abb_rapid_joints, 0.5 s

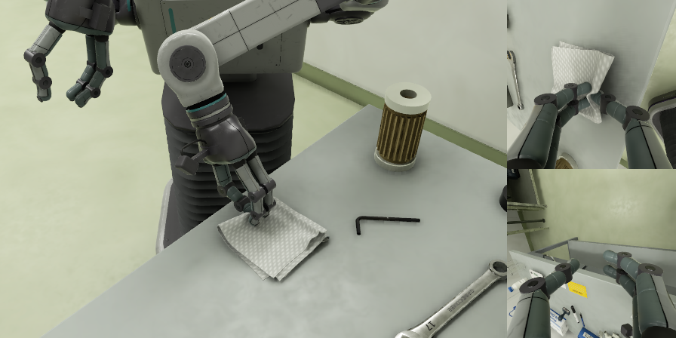R joints 161 40 -108 99 -81 104 95, 577 -210 1082, 35 -35 -87, -61 62 -50, 32, tips 0 -25 146, 12 24 147, -12 24 146. L joints 149 11 -117 103 101 -85 128, 659 50 925, 34 36 -87, -59 -63 -50, 0, tips 0 8 144, 12 -8 145, -12 -7 146. Torso joints 91. Camera 1218 41 1493, -75 1 -66, 2 100 0
T_ROB_R: MoveAbsJ [161.3,39.7,-108.3,99.0,-80.6,104.3,95.2], vmax, fine, tool0;
T_ROB_R: g_MoveTo 32.2;
T_ROB_R: Set_thumb [0.0,-25.3,145.9];
T_ROB_R: Set_index [11.5,24.1,146.6];
T_ROB_R: Set_middle [-11.5,23.9,146.5];
T_ROB_L: MoveAbsJ [149.4,11.2,-116.7,102.6,100.8,-85.4,127.9], vmax, fine, tool0;
T_ROB_L: g_MoveTo 0.0;
T_ROB_L: Set_thumb [0.0,7.6,143.9];
T_ROB_L: Set_index [11.5,-8.3,145.5];
T_ROB_L: Set_middle [-11.5,-7.0,145.6];
Set_torso [91.0];

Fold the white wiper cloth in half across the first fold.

T_ROB_R: g_MoveTo 32.1;
T_ROB_R: Set_thumb [0.0,-25.8,145.2];
T_ROB_R: Set_index [11.5,23.7,147.1];
T_ROB_R: Set_middle [-11.5,24.0,146.4];
T_ROB_L: MoveAbsJ [149.2,12.0,-116.4,104.6,98.4,-83.5,124.8], vmax, fine, tool0;
T_ROB_L: g_MoveTo 0.2;
T_ROB_L: Set_thumb [0.0,2.7,141.7];
T_ROB_L: Set_index [11.5,-3.4,143.5];
T_ROB_L: Set_middle [-11.5,-3.6,143.4];
